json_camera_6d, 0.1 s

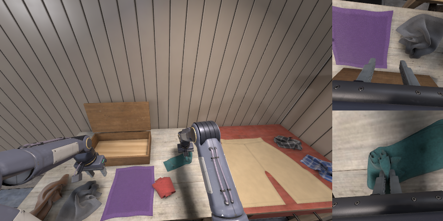R 153 348 856, 15 82 56, -99 13 7, 8. L -339 318 555, 1 83 56, -100 5 -6, 51. Base. Camera 796, 0 -83 -56
{"right": {"position": [0.153, 0.348, 0.856], "rotation": [0.012, 0.563, -0.826, -0.989, 0.128, 0.073], "gripper": 0.008}, "left": {"position": [-0.339, 0.318, 0.555], "rotation": [0.072, 0.562, -0.824, -0.997, 0.046, -0.057], "gripper": 0.051}, "base": [0.000, 0.000, 0.000]}

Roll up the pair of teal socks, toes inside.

{"right": {"position": [0.160, 0.340, 0.849], "rotation": [-0.039, 0.561, -0.827, -0.999, 0.009, 0.054], "gripper": 0.006}, "left": {"position": [-0.338, 0.318, 0.555], "rotation": [0.072, 0.562, -0.824, -0.997, 0.045, -0.057], "gripper": 0.051}, "base": [0.000, 0.000, 0.000]}
